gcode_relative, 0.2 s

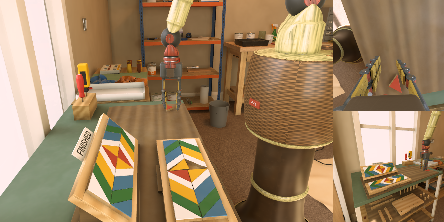R 477 -200 75, 0 1 -100, 90 -43 0, 43. Base. Camera 837 759 445, -31 -88 -37, -94 34 -1

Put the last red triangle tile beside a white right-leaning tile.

G91 G1 X-11.7 Y-45.9 Z-1.7 A0.2 B0.1 C4.1 S43.4
